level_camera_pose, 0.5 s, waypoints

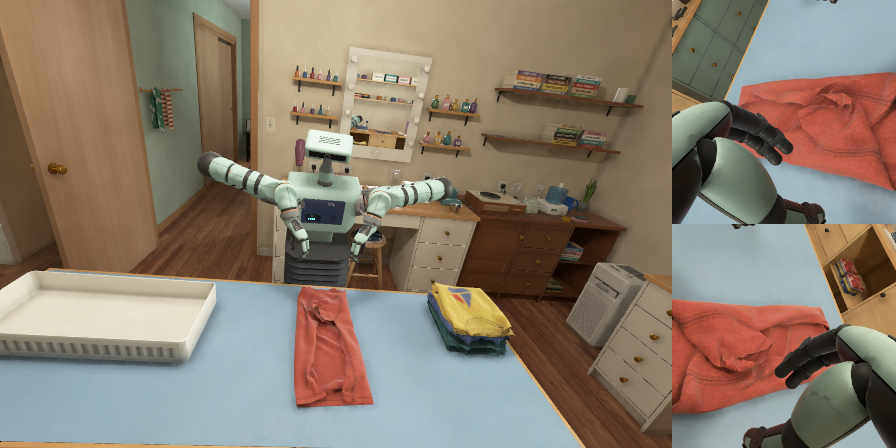R -71 520 904, -7 99 8, 65 10 -75, 46, tips 13 10 104, 18 69 105, 4 69 105. L 139 520 922, 5 99 9, 50 -10 86, 46, tips 13 -10 104, 18 -69 105, 3 -69 105. Base. Camera 1514, 5 41 91, 99 -11 0
R482630476493599508565510425046t500500500i500500500m500500500 L535630480505599509550490586046t500500500i500500500m500500500 B500500500

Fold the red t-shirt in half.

R491666482500600500577500436047m500499500 L526667485500600500564500577047m500499500
